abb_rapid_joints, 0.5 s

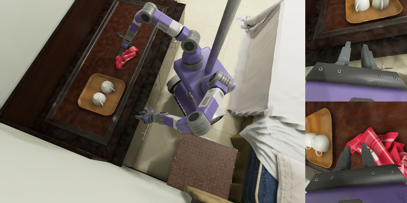R joints 42 46 -18 90 84 32 92, 466 -546 219, 64 2 -76, -49 -76 -43, 30. L joints 29 58 26 113 144 22 -57, 546 51 254, 61 -59 -53, -79 -53 -31, 30. Torso joints 5. Camera 525 489 1478, -9 -37 -93, -90 42 -8
T_ROB_R: MoveAbsJ [41.5,45.9,-17.6,89.5,84.4,32.1,92.4], vmax, fine, tool0;
T_ROB_R: g_MoveTo 29.6;
T_ROB_L: MoveAbsJ [29.4,57.9,25.9,112.9,144.4,22.1,-57.4], vmax, fine, tool0;
T_ROB_L: g_MoveTo 30.2;
Set_torso [4.9];

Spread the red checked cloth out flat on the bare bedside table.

T_ROB_R: MoveAbsJ [40.6,42.8,-23.1,99.4,93.4,19.1,79.0], vmax, fine, tool0;
T_ROB_L: MoveAbsJ [50.3,51.0,28.6,132.5,140.1,35.8,-49.8], vmax, fine, tool0;
